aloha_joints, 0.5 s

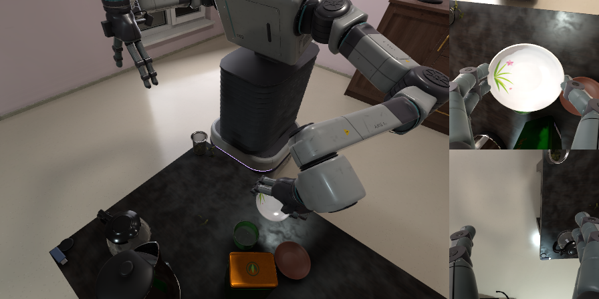R joints 111 22 -62 99 87 -116 -15, 675 -61 338, 0 0 -100, 0 100 0, 126, tips 0 -75 146, 12 74 147, -12 74 147. L joints 92 66 -63 91 105 -98 -58, 646 419 156, -24 -36 -90, -18 93 -32, 87, tips 0 54 146, 12 -49 147, -12 -49 147. Torso joints 30. Camera 972 494 650, -55 -42 -72, -64 76 5
[1.604, 1.152, -1.098, 1.583, 1.827, -1.706, -1.006, 0.69, 0.000, 0.054, 0.146, 0.012, -0.049, 0.147, -0.012, -0.049, 0.147, 1.929, 0.389, -1.087, 1.733, 1.514, -2.018, -0.269, 1.00, 0.000, -0.075, 0.146, 0.012, 0.074, 0.147, -0.012, 0.074, 0.147, 0.030]

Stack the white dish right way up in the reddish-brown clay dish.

[1.575, 1.223, -1.113, 1.594, 1.543, -1.582, -1.270, 0.57, 0.000, 0.043, 0.146, 0.012, -0.039, 0.147, -0.012, -0.039, 0.147, 1.929, 0.390, -1.087, 1.732, 1.514, -2.017, -0.270, 1.00, 0.000, -0.075, 0.146, 0.012, 0.074, 0.147, -0.012, 0.074, 0.147, 0.030]
